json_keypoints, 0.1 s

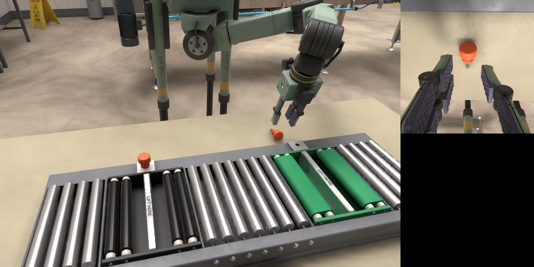R 629 147 901, -30 0 -95, 0 -100 0, 35. Base. Camera 1212 -212 1307, -79 17 -58, 21 98 1
{"arm": {"points": [665.0, 146.9, 1015.1, 628.6, 174.6, 900.9, 628.8, 120.0, 900.6]}, "base": [0.0, 0.0, 0.000]}

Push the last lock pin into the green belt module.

{"arm": {"points": [667.9, 146.6, 994.1, 626.7, 173.9, 881.3, 626.8, 119.2, 881.3]}, "base": [0.0, 0.1, 0.000]}
